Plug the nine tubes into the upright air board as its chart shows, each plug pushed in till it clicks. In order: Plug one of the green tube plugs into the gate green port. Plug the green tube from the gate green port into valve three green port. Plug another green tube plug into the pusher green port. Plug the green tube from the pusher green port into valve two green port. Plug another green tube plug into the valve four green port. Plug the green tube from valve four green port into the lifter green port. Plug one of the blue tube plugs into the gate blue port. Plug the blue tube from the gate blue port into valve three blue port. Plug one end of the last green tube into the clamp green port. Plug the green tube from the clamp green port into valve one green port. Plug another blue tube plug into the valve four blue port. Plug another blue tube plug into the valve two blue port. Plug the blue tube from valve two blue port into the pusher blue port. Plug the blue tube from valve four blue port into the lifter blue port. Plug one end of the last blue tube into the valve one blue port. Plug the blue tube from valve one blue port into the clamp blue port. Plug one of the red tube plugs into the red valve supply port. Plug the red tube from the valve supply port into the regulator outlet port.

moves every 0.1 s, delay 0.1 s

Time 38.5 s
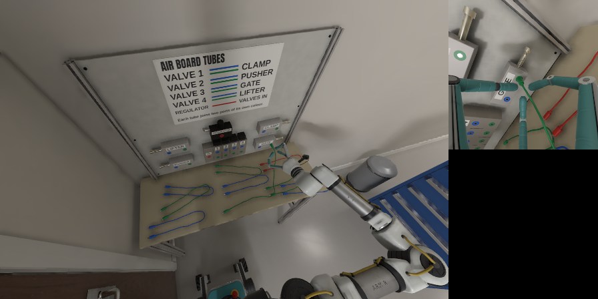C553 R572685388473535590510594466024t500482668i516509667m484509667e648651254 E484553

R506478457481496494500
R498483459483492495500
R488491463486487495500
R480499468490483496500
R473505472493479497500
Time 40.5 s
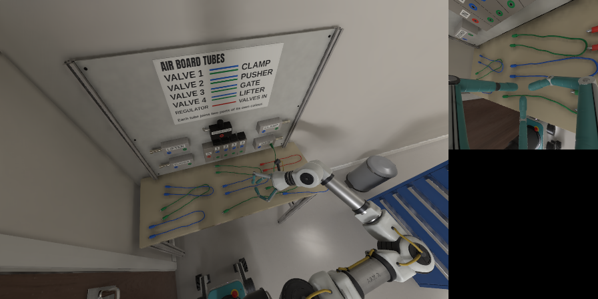C553 R535693336436575516572566482024t500482668i516509667m484509667e645655264 E484553

R469510474499477495500
R469510474500477495500e482510535
R469510475500477495500e481509535
R469509475500477495500
R469509475501477495500
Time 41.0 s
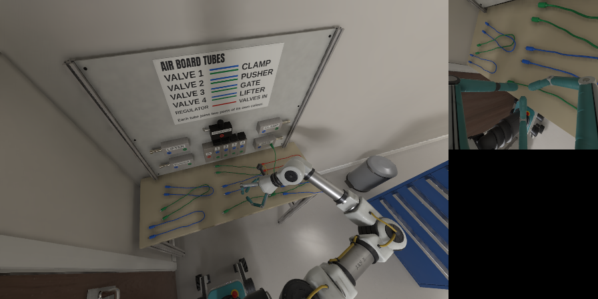C553 R523697324439579495579561506024t500482668i516509667m484509667e638659278 E484553

R468510475501477495500
R468510474501477496500
R474508478501481496500
R484505486501487498500
hold
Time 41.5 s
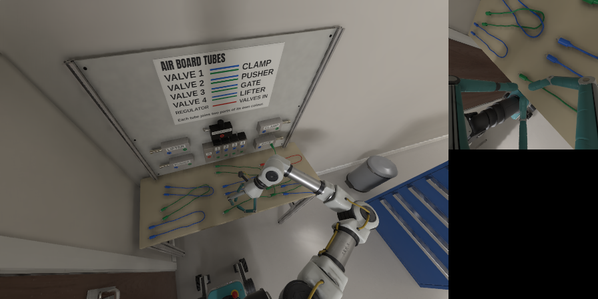C553 R512702313449583478577556532024t500482668i516509667m484509667e627663293 E484553

hold
R499499498500500500500
hold
hold
R493511498500498500500
R487524497500497500500
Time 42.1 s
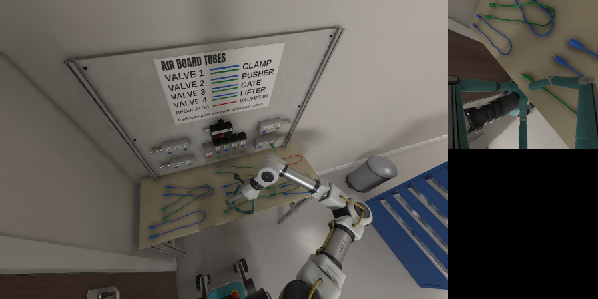C553 R511703311451584476575555536024t500482668i516509667m484509667e626664295 E484553

R483533497501496499500
R483532497501496499500
R486525497
R489519497
R492514497
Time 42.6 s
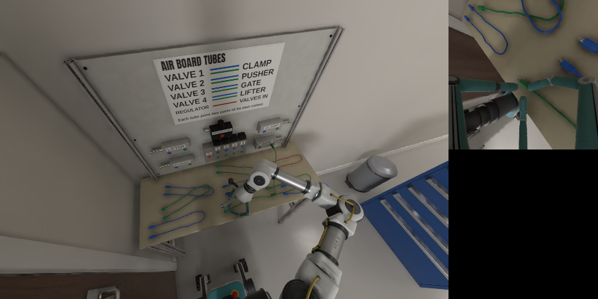C553 R505714310453584473574554540024t500482668i516509667m484509667e621668299 E484553

R493510497
hold
R497502498
hold
hold
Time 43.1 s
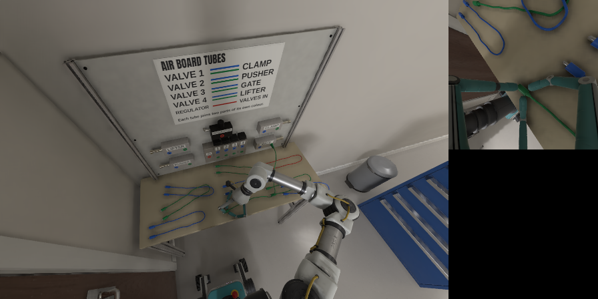C553 R503718310453584474574554541023t500482668i516509667m484509667e620670300 E484553

R499501499t500505500i496498500m504498500
hold
Rt500505500i496498501m504498501
Ri496498501m504498501
Rt500500499i496498500m500501500
Rt500501499i499500499m501500499
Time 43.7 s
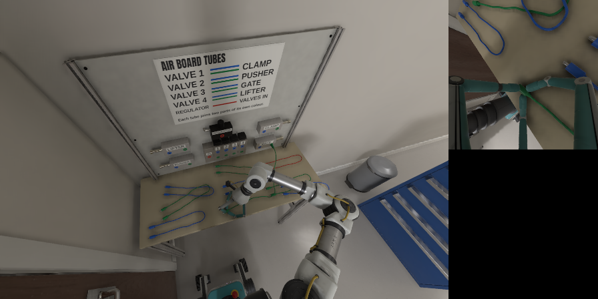C553 R503718310453584474574554541014t500486668i511506668m488506668e620670300 E484553

Rt500504498i496499497m505498497
Rt500505498i495498497m507497497
Rm506498497
R499500499m506497497
Ri493497496m507497496
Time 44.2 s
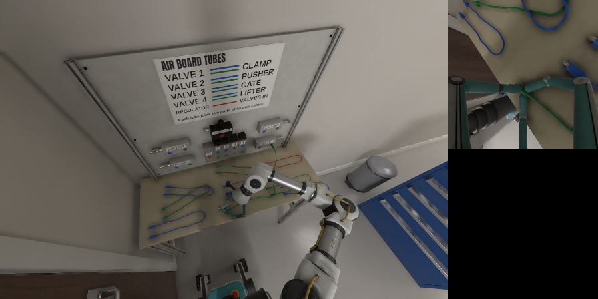C553 R503718310453584474574554541011t500489666i511505667m489506667e620670300 E484553

Rt500503499i492497496m508497496
Ri491497495m509497495
hold
R499497499t500504499i490496494m511496494
R499491498
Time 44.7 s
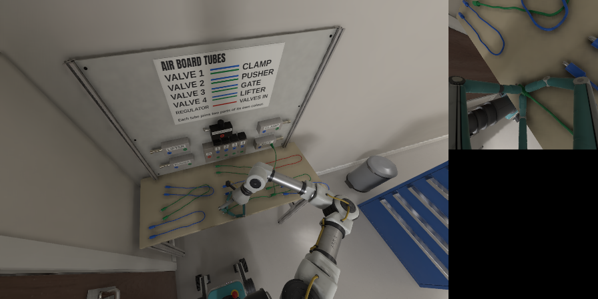C553 R503718310453584474574554541010t500490665i511505667m489505667e620670300 E484553

R499484499e501492500
R499477499t500502500i488497494
R501474502500503501500t500501500i488497493
R502474505500507501500m511497494
R504476511499513502500t500501500i489498494
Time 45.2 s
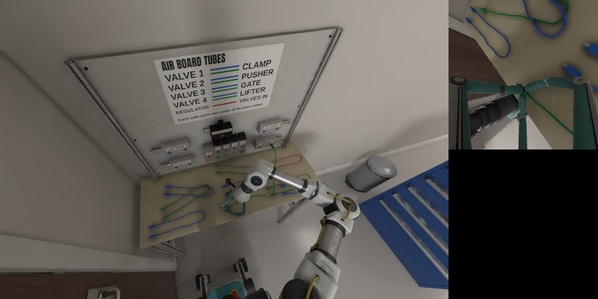C553 R503712310452584474574554539008t500492665i511504667m489505667e620668301 E484553

R505480515499518503500t500499501i490499495m510498495
R507484518499522503500t500498502i491500496m509499496
R508486519499524503500i491500495m509499495
R508486520499524504500i490499495
R507487520500524504500
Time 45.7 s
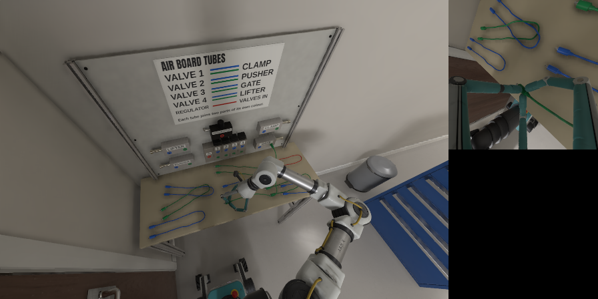C553 R505704318444582488580558517010t500490666i511505667m489506667e625665296 E484553

R507488520500524504500
R507489519500525504500
R508490520501525504500
R508490520501525504500i489499494
R508490520501524504500
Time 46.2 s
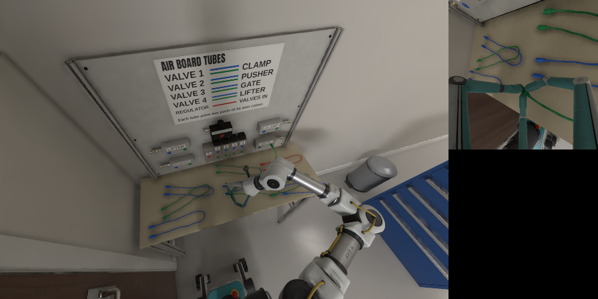C553 R508700329438578508577562489010t500490666i511505667m489506667e631662289 E484553

R507489520501524504500
R507489520502524503500
R507489519502525503500
R507489520502525503500t500499501i490500495
R507488519502525503500e502492498
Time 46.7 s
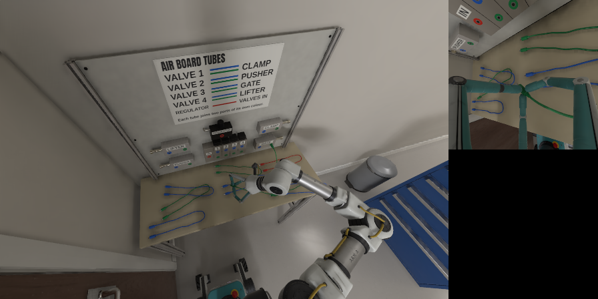C553 R511696339441575531566566465010t500490666i511505667m489506667e634660285 E484553

R507488520503524503500t500501500i489499494m511498494
R507488520503524502500t500501499
R507488520503524502500
R507488520503525502500t500502499
R507488519503525502500t500502499i488499493m512497493
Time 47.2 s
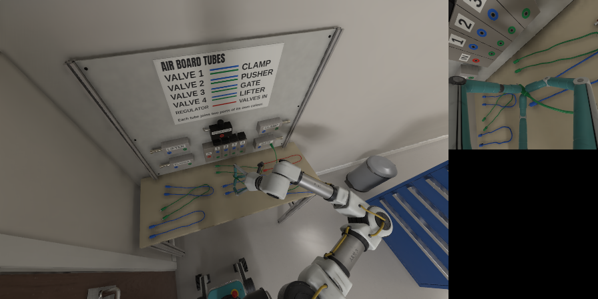C553 R515692349452571552548570448010t500490666i510505667m489506667e633657287 E484553

R508487519504525502500i488499494
R507488520504524502500m512497494
R506489522504523501500
R503492524503520501500t500501500
R499496528502515501500
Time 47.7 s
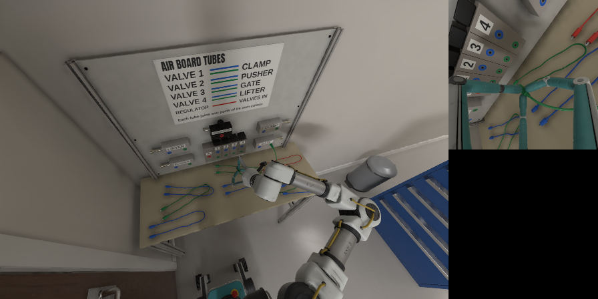C553 R519687359471567568526574438010t500491666i510505667m489506667e627656294 E484553

R495501531502510500500e483500517
R492505534
R491505530
R494503519
hold
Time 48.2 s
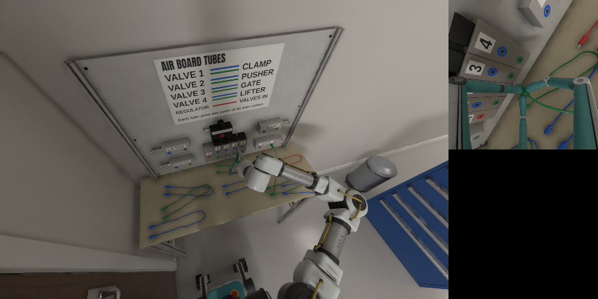C553 R518688372479566572519575437010t500491666i510505667m489506667e619656302 E484553

hold
hold
R499499499
Rt500500501
R498499503499502500500
R497498507499503500500
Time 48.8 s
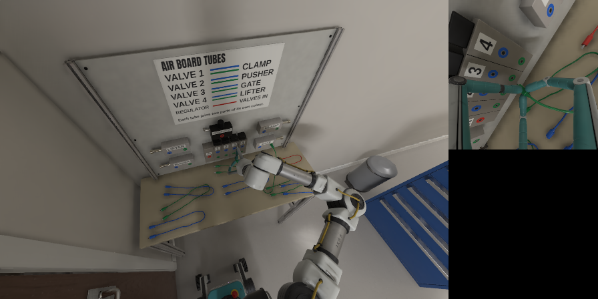C553 R518688374479566572519575437010t500491666i510505667m489506667e619656303 E484553

R497498510499504500500
R496498510499504500500
R497498509499504500500
R497499507
R497499506
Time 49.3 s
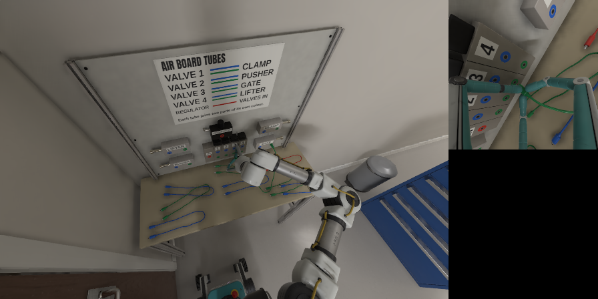C553 R517688378482567572516574435010t500491667i510505667m489506667e615656305 E484553

R498499504501500500500
R498497503507500501500
R499496502512500503500
R499495501512500503500i488499494
Rt500504496i491495495m509494495
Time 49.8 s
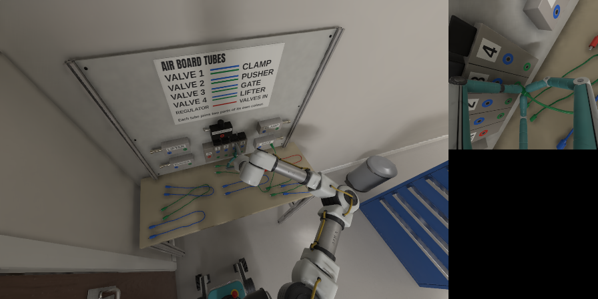C553 R517688380482563576514578439010t500491667i510506667m489507667e615657306 E484553

hold
hold
hold
R499498500i490497495
R499499499t500501500
